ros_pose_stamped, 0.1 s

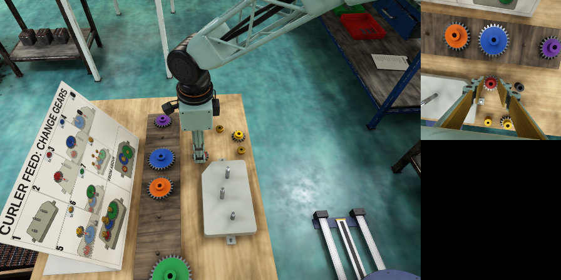R 817 -509 38, -1 0 -100, 0 -100 0, 43. Base. Camera 808 -12 719, -3 -62 -78, -100 6 -1
pose: {position: {x: 0.8166, y: -0.5090, z: 0.0378}, orientation: {x: -1.000, y: 0.001, z: 0.003, w: 0.002}}
gripper: {position: 0.0425}
base: {forward: 0.0000, left: 0.0000, turn_left: 0.000}

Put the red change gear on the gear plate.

pose: {position: {x: 0.8166, y: -0.5090, z: 0.0317}, orientation: {x: -1.000, y: 0.001, z: 0.000, w: 0.000}}
